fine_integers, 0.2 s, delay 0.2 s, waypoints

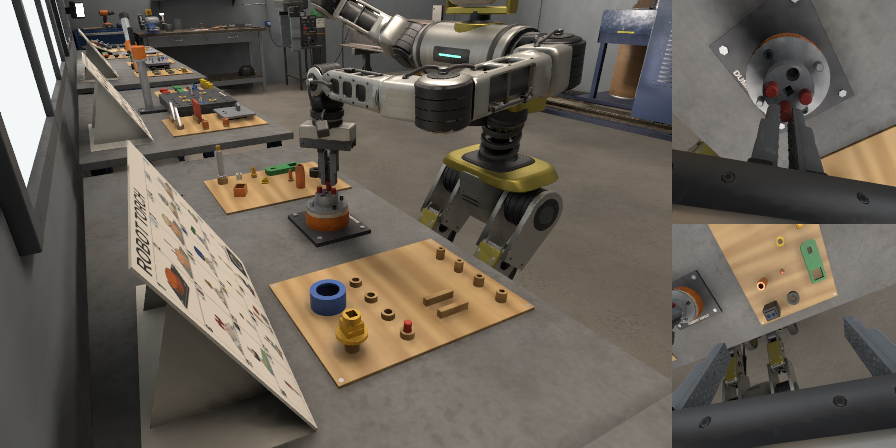R 368 -292 1141, 0 0 -100, -17 -99 0, 110. L 407 -16 885, 0 -1 -100, 70 -71 0, 10. Base. Camera 814 836 1236, -40 -81 -44, -89 45 -2
36757,-29202,114084,31266,-2670,6,11000,40675,-1615,88514,29022,11901,-47,996,0,0,0

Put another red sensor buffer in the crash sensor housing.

36786,-29207,114115,31266,-2670,4,11000,40681,-1612,87453,29024,11901,-35,0,-10,4,-1
